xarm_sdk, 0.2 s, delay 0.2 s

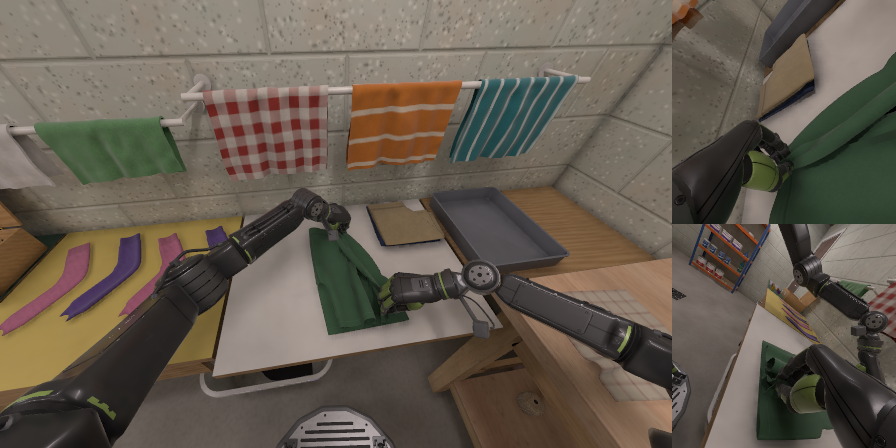R 363 -143 38, 4 34 -94, 10 93 35, 0, tips 17 49 121, 22 60 126, 4 54 125, -13 53 122, -28 54 110. L 635 -16 39, 19 10 -98, -53 85 -2, 0, tips 18 -44 122, 22 -60 126, 4 -58 125, -12 -54 122, -27 -56 109. Base. Head -1 44. Camera 106 -4 591, 72 -1 -69, -2 -100 0
right.set_servo_cartesian([362.9, -142.7, 37.8, 159.7, 0.0, 173.8])
right.set_gripper_position(0)
right.move_thumb(17.0, 49.0, 120.5)
right.move_index(22.1, 59.8, 126.3)
right.move_middle(3.5, 54.1, 124.7)
right.move_ring(-12.6, 53.3, 122.4)
right.move_little(-28.2, 53.9, 109.6)
left.set_servo_cartesian([635.0, -16.4, 39.4, -179.0, 12.6, -147.8])
left.set_gripper_position(0)
left.move_thumb(18.1, -44.5, 121.8)
left.move_index(21.7, -59.8, 125.7)
left.move_middle(3.9, -58.1, 124.8)
left.move_ring(-12.2, -53.9, 121.6)
left.move_little(-27.3, -56.2, 108.8)
base.move(0.0, 0.0, 0.0)
head.move(-1.3, 43.9)

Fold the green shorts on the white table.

right.set_servo_cartesian([362.3, -149.3, 34.6, 164.9, -0.4, 173.9])
right.set_gripper_position(211)
right.move_thumb(15.0, 25.7, 124.9)
right.move_index(21.2, 65.5, 125.2)
right.move_middle(4.2, 66.1, 125.5)
right.move_ring(-12.6, 65.7, 121.7)
right.move_little(-27.2, 65.1, 109.1)
left.set_servo_cartesian([636.1, -22.8, 36.1, -174.9, 11.5, -146.9])
left.set_gripper_position(217)
left.move_thumb(14.5, -25.4, 124.6)
left.move_index(21.3, -66.4, 125.4)
left.move_middle(4.0, -66.1, 125.8)
left.move_ring(-12.2, -66.3, 121.6)
left.move_little(-27.4, -68.1, 108.9)
base.move(0.1, 0.0, 0.0)
